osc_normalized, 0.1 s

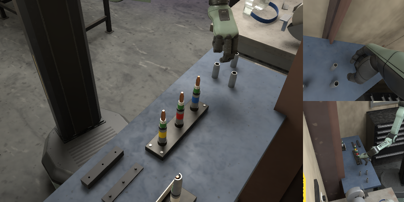R 534 371 153, 0 -1 -100, 89 -46 0, 38, tips 19 28 149, 31 85 150, 8 85 150, -13 48 80. Base. Camera 1077 -351 767, -57 43 -70, 60 80 0

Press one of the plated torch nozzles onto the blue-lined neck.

[-0.032, 0.106, -0.040, 0.002, 0.003, 0.103, 0.34, 0.000, 0.000, 0.000, 0.000, 0.000, 0.000, 0.000, 0.000, 0.000, 0.000, 0.000, 0.000, 0.000, 0.000, 0.000]
